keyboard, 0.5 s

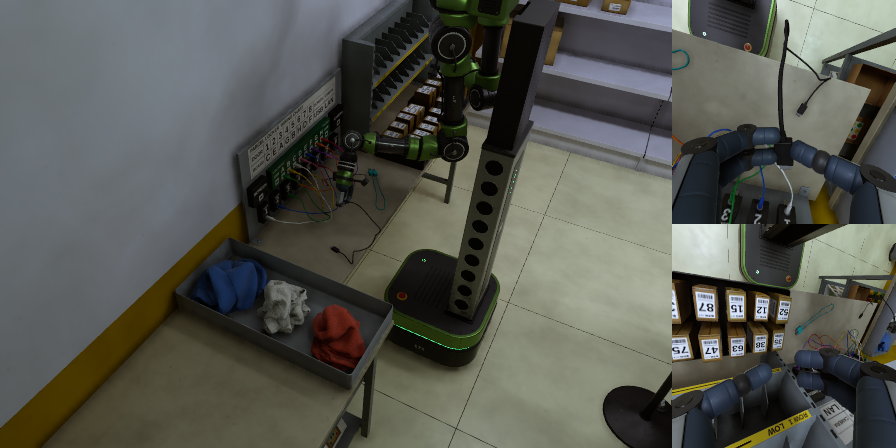R 416 1123 2191, -32 88 -35, -21 -43 -88, 22, tips 0 -20 130, 12 18 131, -12 19 130. L 39 1297 1554, 0 100 0, -32 0 -95, 9, tips 0 14 126, 12 -11 130, -12 -13 130. Base. Camera 1490, 1 67 74, 100 -1 0

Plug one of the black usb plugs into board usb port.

R> x1 L> a29 r115 w10 x9
